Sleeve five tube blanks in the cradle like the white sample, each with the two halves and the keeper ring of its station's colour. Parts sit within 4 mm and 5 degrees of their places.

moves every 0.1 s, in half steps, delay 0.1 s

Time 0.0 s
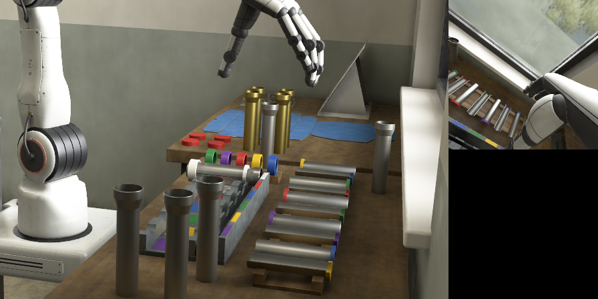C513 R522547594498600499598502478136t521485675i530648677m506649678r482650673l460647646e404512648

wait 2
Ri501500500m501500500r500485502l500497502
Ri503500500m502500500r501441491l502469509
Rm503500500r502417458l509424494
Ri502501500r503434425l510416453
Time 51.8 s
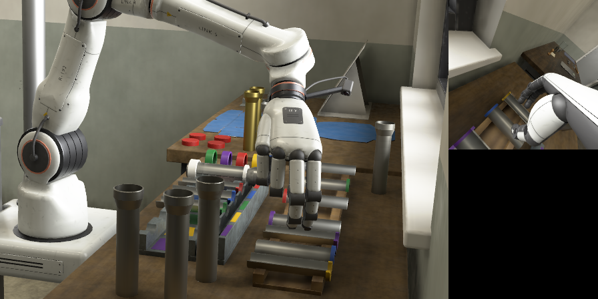C513 R534603554498600502495502400054t521529677i534604678m509604678r486557594l470556584e441517629

R491528447498528501500
R494534463498520501500
R496538482
R497526497
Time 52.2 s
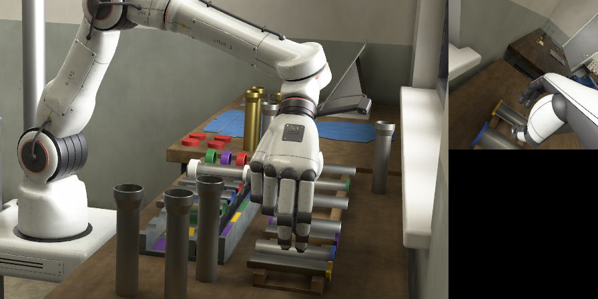C513 R533609544498600503478502403054t521529677i534604678m509604678r486557594l470556584e448521624

R496512502
hold
R498498501500500500500
hold
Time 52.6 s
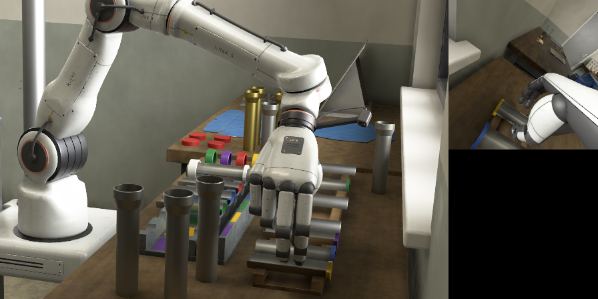C513 R533612544498600502478502403054t521529677i534604678m509604678r486557594l470556584e448521624

R498502501
R496508500
R496518500
R494524501
R495524503
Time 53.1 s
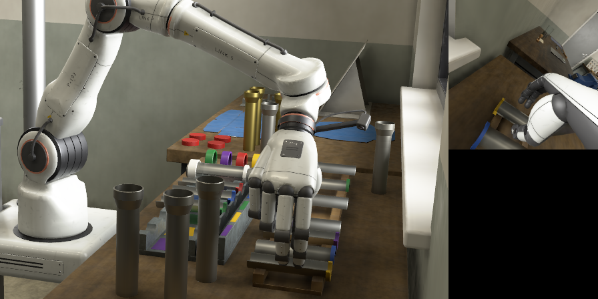C513 R532615544498600502478502403054t521529677i534604678m509604678r486557594l470556584e449521624

R496518502501500497500
R496510502
hold
hold
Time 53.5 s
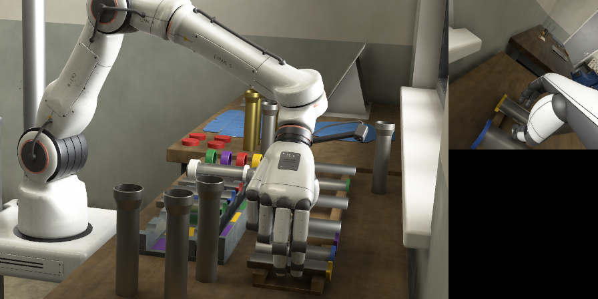C513 R532619544499600503478502403054t521529677i534604678m509604678r486557594l470556584e449522624

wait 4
R496498502
hold
hold
hold
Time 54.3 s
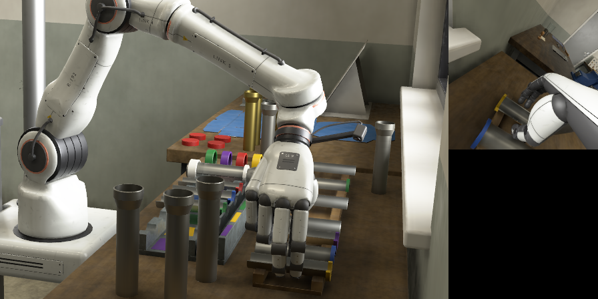C513 R531619544499600503478502403054t521529677i534604678m509604678r486557594l470556584e448521624

Rt500506500i500496500m500496500
hold
Rt500506500i500496500m500496500
Rt500505500i500496500m500496500
Rt500499500i500496500m500496500
